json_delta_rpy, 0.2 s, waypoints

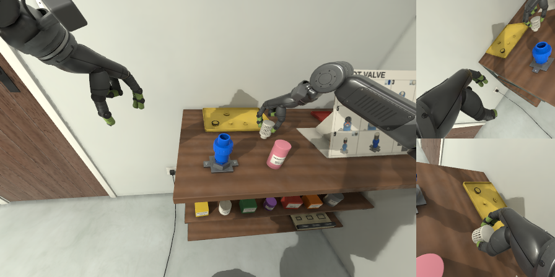R 634 -299 915, 0 0 -100, 87 50 0, 34, tips 15 22 125, 24 70 125, 6 71 125, -10 43 56, -22 42 51. L 551 139 1034, 0 -3 -100, -89 45 -1, 69, tips 15 -5 125, 24 -90 126, 6 -89 125, -10 -40 66, -21 -39 59. Base. Head -8 22. Camera 230 -13 1192, 78 -12 -62, -13 -99 4

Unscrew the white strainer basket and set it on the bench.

{"right": {"position": {"x": 0.1, "y": -0.6, "z": -8.5}, "grip": 0.20, "thumb": {"thumb_x": 3.1, "thumb_y": 29.1, "thumb_z": -8.3}, "index": {"index_x": -2.3, "index_y": -14.8, "index_z": -4.0}, "middle": {"middle_x": -0.5, "middle_y": -13.0, "middle_z": -5.1}, "ring": {"ring_x": -0.1, "ring_y": 0.2, "ring_z": -0.2}, "little": {"little_x": 0.4, "little_y": 0.0, "little_z": 0.1}}, "left": {"position": {"x": 0.3, "y": 0.5, "z": -0.3}, "rotation": {"roll": 1.3, "pitch": 0.3, "yaw": -2.9}, "grip": 0.73, "thumb": {"thumb_x": 0.0, "thumb_y": 1.0, "thumb_z": 0.0}, "index": {"index_x": 0.0, "index_y": 0.1, "index_z": 0.0}, "middle": {"middle_x": 0.0, "middle_y": -1.1, "middle_z": 0.0}, "ring": {"ring_x": -0.1, "ring_y": 0.5, "ring_z": 0.5}, "little": {"little_x": 0.2, "little_y": 0.7, "little_z": 0.2}}}
